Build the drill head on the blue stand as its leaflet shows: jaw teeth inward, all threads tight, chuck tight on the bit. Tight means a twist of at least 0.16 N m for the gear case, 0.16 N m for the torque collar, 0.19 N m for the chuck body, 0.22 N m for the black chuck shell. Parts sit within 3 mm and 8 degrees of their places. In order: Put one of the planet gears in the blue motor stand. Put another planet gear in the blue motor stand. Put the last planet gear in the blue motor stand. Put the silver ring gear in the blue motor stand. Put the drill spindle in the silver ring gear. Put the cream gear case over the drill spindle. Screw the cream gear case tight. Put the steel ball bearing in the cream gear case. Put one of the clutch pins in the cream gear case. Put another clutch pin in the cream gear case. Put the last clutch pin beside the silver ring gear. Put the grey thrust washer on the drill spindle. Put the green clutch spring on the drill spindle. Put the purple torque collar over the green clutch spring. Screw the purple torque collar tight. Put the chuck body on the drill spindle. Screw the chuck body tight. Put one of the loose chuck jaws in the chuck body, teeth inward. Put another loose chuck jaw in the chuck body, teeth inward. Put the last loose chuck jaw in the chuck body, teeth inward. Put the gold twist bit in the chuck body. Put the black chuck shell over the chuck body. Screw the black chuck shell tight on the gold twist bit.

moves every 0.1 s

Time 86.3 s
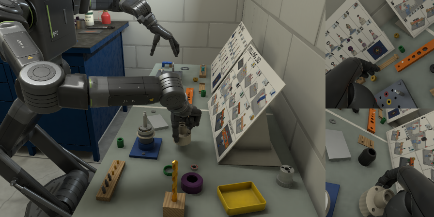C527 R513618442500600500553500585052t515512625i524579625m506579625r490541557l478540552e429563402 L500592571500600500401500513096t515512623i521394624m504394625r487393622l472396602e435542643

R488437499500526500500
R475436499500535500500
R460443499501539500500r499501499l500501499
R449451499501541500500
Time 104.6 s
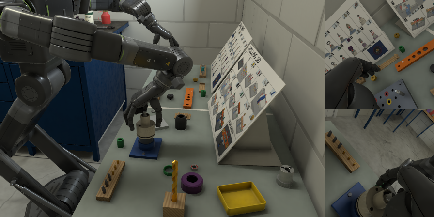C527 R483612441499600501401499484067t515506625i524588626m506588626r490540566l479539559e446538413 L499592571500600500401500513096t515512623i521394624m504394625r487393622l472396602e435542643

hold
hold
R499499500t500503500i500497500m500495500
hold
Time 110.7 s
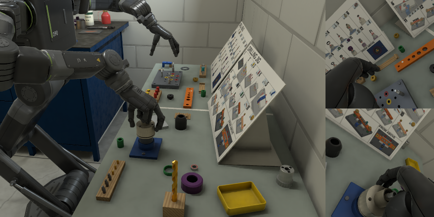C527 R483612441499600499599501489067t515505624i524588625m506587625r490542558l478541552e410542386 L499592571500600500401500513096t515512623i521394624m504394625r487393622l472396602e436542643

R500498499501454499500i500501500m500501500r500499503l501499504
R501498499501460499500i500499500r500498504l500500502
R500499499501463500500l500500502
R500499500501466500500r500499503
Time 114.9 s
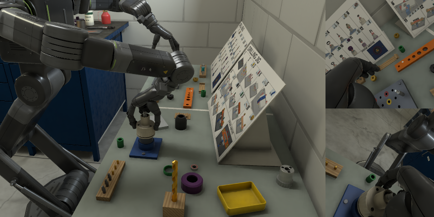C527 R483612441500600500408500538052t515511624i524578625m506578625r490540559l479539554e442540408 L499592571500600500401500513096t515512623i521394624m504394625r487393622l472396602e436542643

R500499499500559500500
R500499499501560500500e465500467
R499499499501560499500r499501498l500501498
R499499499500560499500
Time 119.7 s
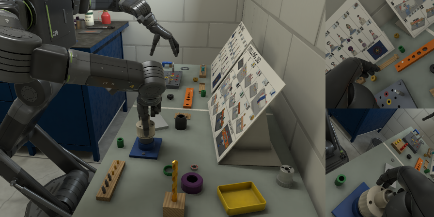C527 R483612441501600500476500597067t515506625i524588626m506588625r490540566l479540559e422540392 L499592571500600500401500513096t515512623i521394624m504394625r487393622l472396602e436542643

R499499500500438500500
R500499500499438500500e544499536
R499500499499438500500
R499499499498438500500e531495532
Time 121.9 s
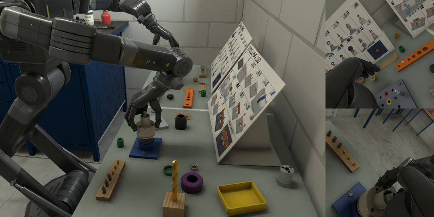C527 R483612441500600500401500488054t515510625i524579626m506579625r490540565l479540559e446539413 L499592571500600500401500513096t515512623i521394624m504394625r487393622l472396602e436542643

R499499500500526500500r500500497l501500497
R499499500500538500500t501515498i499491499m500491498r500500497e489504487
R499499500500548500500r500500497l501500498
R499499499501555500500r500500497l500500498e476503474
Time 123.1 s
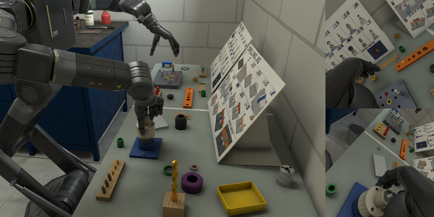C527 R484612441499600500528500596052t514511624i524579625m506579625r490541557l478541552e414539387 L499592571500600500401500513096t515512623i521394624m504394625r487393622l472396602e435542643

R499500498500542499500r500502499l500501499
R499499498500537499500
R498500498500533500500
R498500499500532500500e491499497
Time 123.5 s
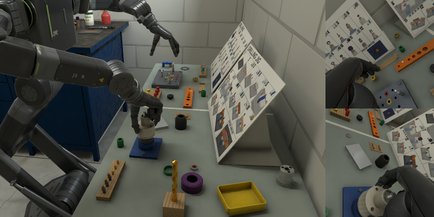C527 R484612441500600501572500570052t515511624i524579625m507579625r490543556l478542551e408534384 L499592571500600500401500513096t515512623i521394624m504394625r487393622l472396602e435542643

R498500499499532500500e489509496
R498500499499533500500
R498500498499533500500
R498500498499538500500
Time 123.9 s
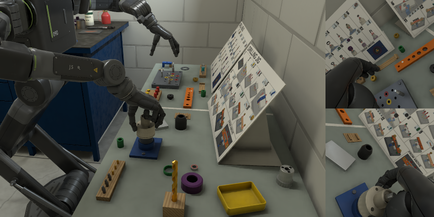C527 R484612441500600501594500533052t514512624i524579625m507579625r490543556l478542551e405537384 L499592571500600500401500513096t515512623i521394624m504394625r487393622l472396602e436542643

R498500499499545500500
R498500499499551500500
R498500499499555500500e536513517
R498500499499557500500
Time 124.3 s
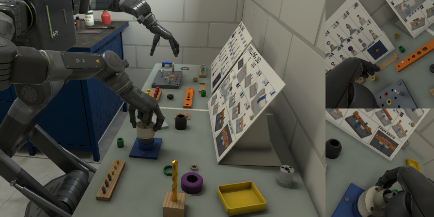C527 R484612441500600502596500471052t515512624i524579625m507579625r490543556l478542551e413543387 L499592571500600500401500513096t515512623i521394624m504394625r487393622l472396602e436542643

R498500499498559501500
R498500500498550501500e542512527
R498499500498529501500
hold
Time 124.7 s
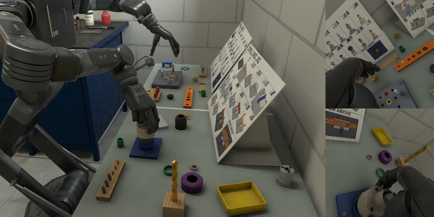C527 R484612441501600500560500420052t515511624i524579625m507579625r490543556l478542551e427547396 L500592571500600500401500513096t515512623i521394624m504394625r487393622l472396602e436542643

hold
hold
R498500500500498500500t500511499i500493499m499493499
R498500500500496500500t500504500i500497500m500497500
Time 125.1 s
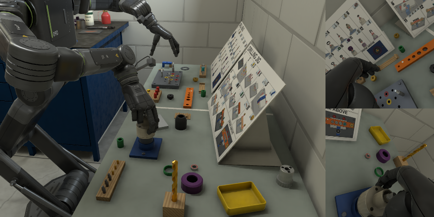C527 R484612441500600500559500419052t516511624i524579625m506579625r490543556l478542551e428547396 L499592571500600500401500513096t515512623i521394624m504394625r487393622l472396602e435542643

R498499500500490500500t500499500i500501500m500501500
R498499500500481500500t499499500
R499500500500466500500t499498500i500502500m500502500
R499500500500454500500t499497500i500502500m500502500
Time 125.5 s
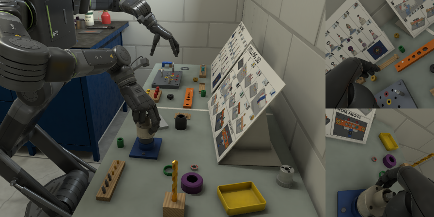C527 R484613441500600500576500435056t516510624i524581625m506581625r490543556l478542551e423545392 L499592571500600500401500513096t515512623i521394624m504394625r487393622l472396602e436542643

R499499500500446500500t500495500i500506500m500506500r500500501l500499501
R499498500500445500500i500506500m500507500r500497503l501498503e460483479
R499498500501447499500t500498500m500505500r500498506l501498506
R500498500501451499500r500499504l500499503e477483490
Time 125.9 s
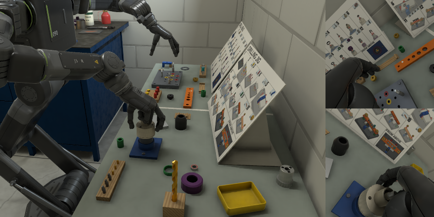C527 R483613441499600500600501500067t515505625i524587626m506588625r490541559l479540554e409540385 L499592571500600500401500513096t515512623i521394624m504394625r487393622l472396602e435542643

R500499500501457499500r500500502
R501498500501463499500r500500502l500500502
R500499499501467500500
R501498499500468500500r500500502
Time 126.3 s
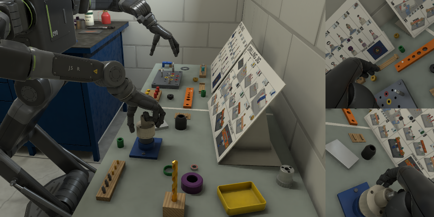C527 R483613441499600500587500549067t515505625i524588625m506588625r490541563l478540557e406536384 L499592571500600500401500513096t515512623i521394624m504394625r487393622l472396602e435542643

R500499499500468499500r500500502l500500502
R500499500500467499500t500501500r500500502
R499500501500467500500r500500502e507515503
R500499501500461500500l501499501
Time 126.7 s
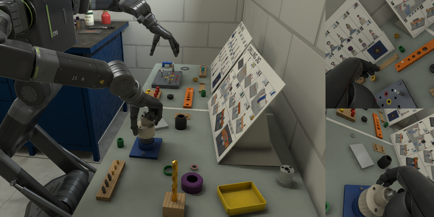C527 R484612441500600499559500581067t515506624i524588625m506588625r490541565l478540559e408537385 L499592571500600500401500513096t515512623i521394624m504394625r487393622l472396602e436542643

R499499501500454500500
R500498501501448500500
R500499501501445500500
R500499501500444500500
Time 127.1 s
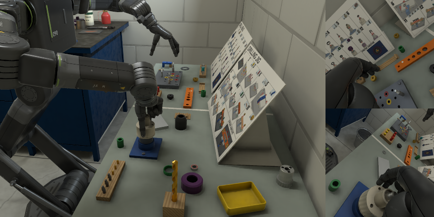C527 R484612441500600500499500600067t515506624i524588625m506588625r490541566l479539560e419543390 L499592571500600500401500513096t515512623i521394624m504394625r487393622l472396602e436542643

R499499500500445500500
R499499500499459500500
hold
R499500499499494500500
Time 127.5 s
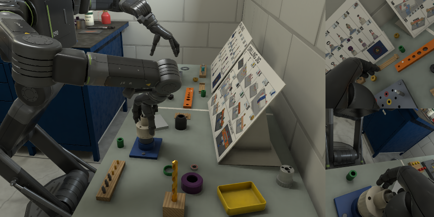C527 R484612441500600501447499585067t515506624i524588625m506588625r490541566l479539560e430545398 L500592571500600500401500513096t515512623i521394624m504394625r487393622l472396602e436542643

hold
hold
Rt500504500i499496500m500496500
Rt500505500i499495500m500495500
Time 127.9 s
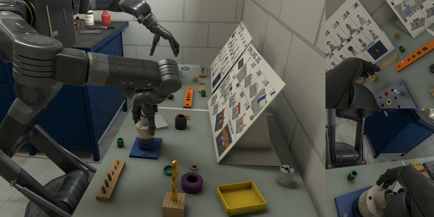C527 R484612441500600501446499584065t515507625i524587625m506587625r490541566l479539560e431545398 L499592571500600500401500513096t515512623i521394624m504394625r487393622l472396602e436542643

Rm500495500
Rt500504500i500495500m500495500
Rt500504500i500495500m500495500
Ri500495500m500495500
R499499500500502500500t500501500i500499500m500499500
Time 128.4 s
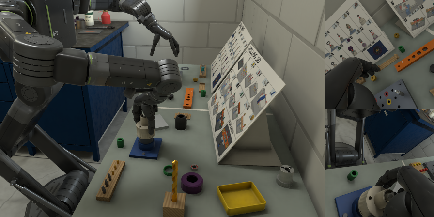C527 R484613441500600500446500584054t515511625i523580626m506581626r490541566l479539560e431545398 L499592571500600500401500513096t515512623i521394624m504394625r487393622l472396602e436542643

R499499500500509500500t500512499i500495500m500495499r500500499l500500499
R499499499500515500500t501523497i499490499m500490498r500500497l500500497e491496492
R499499499500519500500t502529495i499487498m500487497l501500497
R499499500500519500500t503527495m500486497r500500497
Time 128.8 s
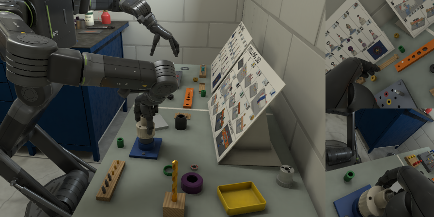C527 R484613441500600500461500592052t514513624i524579626m506581625r490541563l479539557e428544395 L499592571500600500401500513096t515512623i521394624m504394625r487393622l472396602e436542643

R499499500500520499500t503528494i499485497m500484496r500500497l501501498
R499499500500519499500l500500498
R499498500500519500500r500500497l500500498
R499498500500519500500t504528494l500500498
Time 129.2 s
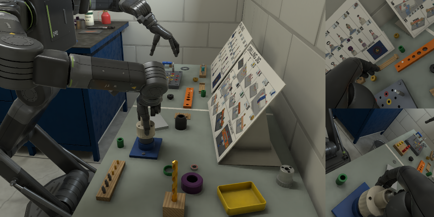C527 R484613441500600500485500599051t514513624i525579625m507580625r490540560l479539555e422544392 L499592571500600500401500513096t515512623i521394624m504394625r487393622l472396602e436542643

R499498500500519500500i498486498r500501497l500501498
R499498500500519500500
R499499499500519500500e486494492
R499499499500519500500r499501498l500501498
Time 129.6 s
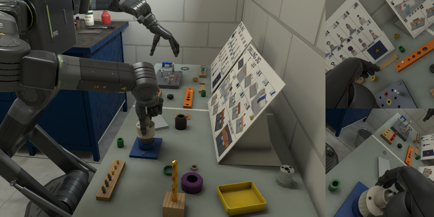C527 R484613441500600500511500599051t515514624i525579625m507580625r490541558l479540553e416543389 L499592571500600500401500513096t515512623i521394624m504394625r487393622l472396602e436542643

R499498500500519499500
R499498500500520499500
R499498500500520500500
R500498499500518500500t506528494r500501500l500501500
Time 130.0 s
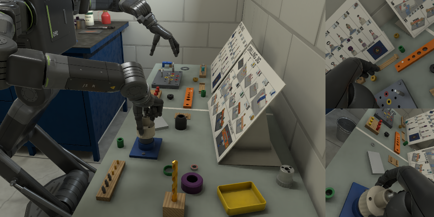C527 R483613441500600500536500593051t513514624i525579625m507580625r490542556l478541551e411542386 L499592571500600500401500513096t515512623i521394624m504394625r487393622l472396602e436542643

R500498499500514500500
R499499500500497500500
hold
Rt507528494i497485497m499484496
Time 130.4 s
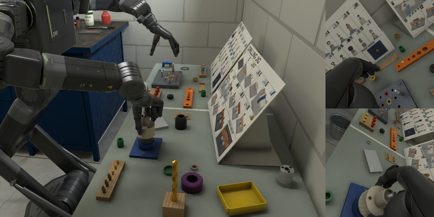C527 R484613441500600500539500592051t516513624i524579625m507580625r490543556l478542551e411542386 L499592571500600500401500513096t515512623i521394624m504394625r487393622l472396602e435542643

hold
hold
R498499500500506500500
R498499500500510500500
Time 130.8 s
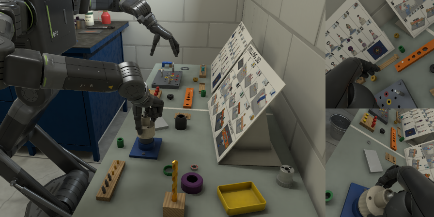C527 R484613441500600500542500591051t515513624i524579625m506580625r490543556l478542551e411542386 L499592571500600500401500513096t515512623i521394624m504394625r487393622l472396602e436542643

R499499500500509500500
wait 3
Rt504515498i499493499m500492498
Rt499500500i500500501m500499500
R499499500t500499500i500501500m500501500
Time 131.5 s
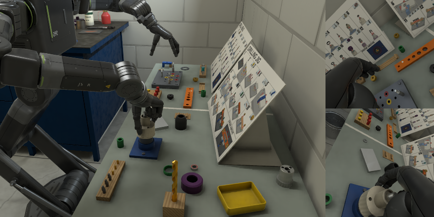C527 R484613441500600500546500589054t513512624i525580626m507581625r490543556l478542551e409541385 L499592571500600500401500513096t515512623i521394624m504394625r487393622l472396602e436542643

Rt500499500i500501500m500501500
Rt501499500i500502500m500502500
Rt501498500i500503500m500502500
Rt501492500i499508500m500508500r500499502l501498502
Rt501494500i499506500m500507500r500498506l500499503
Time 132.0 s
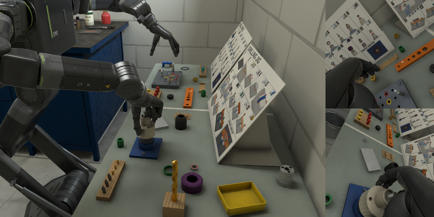C527 R483613441500600500547500588065t514507624i524586626m507587625r490542557l478541552e409541385 L499592571500600500401500513096t515512623i521394624m504394625r487393622l472396602e436542643

Rt501497500m500503500r500500505l501498505
Rr500499503l500499503
Rr500500502
Rr500500502l500500502
Rr500500502
Rr500500502
Rr500500502l501500502
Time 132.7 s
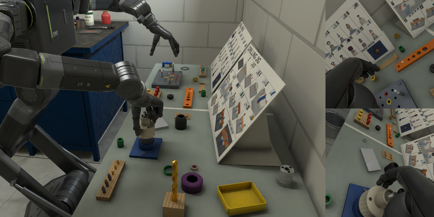C527 R483613441500600500547500588067t515505624i524588626m507588625r490541564l478540558e409541385 L499592571500600500401500513096t515512623i521394624m504394625r487393622l472396602e436542643

R500496500r500500502
R499481500
R501464499500501500500r500499501l500499501
R508453494500502500500
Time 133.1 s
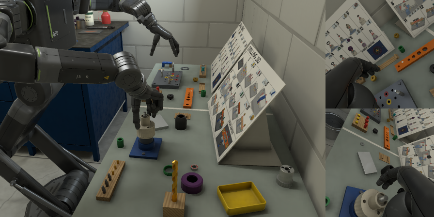C527 R484604441500600500547500588067t515505624i524588626m507588625r490541566l479539559e408539385 L499592571500600500401500513096t515512623i521394624m504394625r487393622l472396602e436542643

R518456487500504500500e502486500
R534480476500508500500e514492505
R547508467500512500500e524502510
R554529462500515500500e530512514
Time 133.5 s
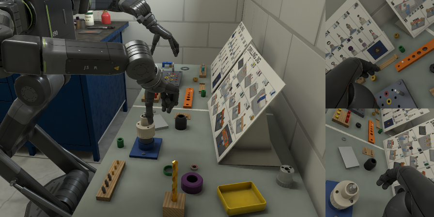C527 R497599431499600500557500582067t515505624i524588626m507588625r490540566l478539560e413537386 L499592571500600500401500513096t515512623i521394624m504394625r487393622l472396602e436542643

R555533462500516500500e534516518
R553538463500517499500e535520521
R548539466499515499500
R535539474499512499500
